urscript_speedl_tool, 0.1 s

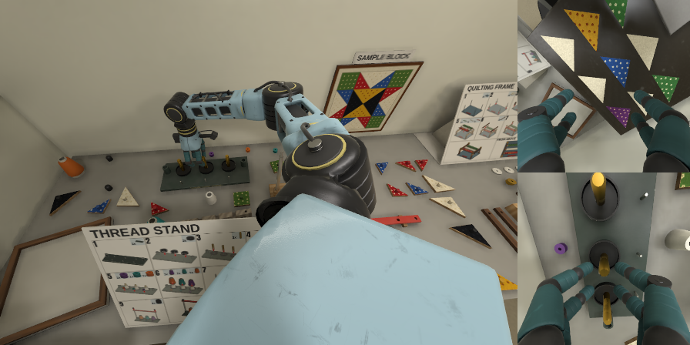R -225 564 500, 0 100 0, 7 0 -100, 28, tips 19 -22 130, 19 22 131, -19 22 131, -19 -22 131. L -481 322 -189, 0 100 0, -55 0 -83, 80, tips 18 48 131, 19 -48 131, -19 -49 131, -19 48 131. Base. Head -64 52. Camera 634, 0 79 61, 100 0 0

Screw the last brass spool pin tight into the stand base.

speedl(in_tool([-0.002, 0.029, -0.002, 0.00, 0.00, -1.43]), a=5) # right
rq_move(192) # right
set_thumb([0.000, 0.000, 0.000]) # right
set_index([0.000, 0.000, 0.000]) # right
set_middle([0.000, 0.000, 0.000]) # right
set_ring([0.000, 0.000, 0.000]) # right
speedl(in_tool([0.000, 0.000, 0.000, 0.00, 0.00, 0.00]), a=5) # left
rq_move(70) # left
set_thumb([0.000, 0.000, 0.000]) # left
set_index([0.000, 0.000, 0.000]) # left
set_middle([0.000, 0.000, 0.000]) # left
set_ring([0.000, 0.000, 0.000]) # left
set_base([0.000, 0.000, 0.00])
set_head([0.00, 0.00])
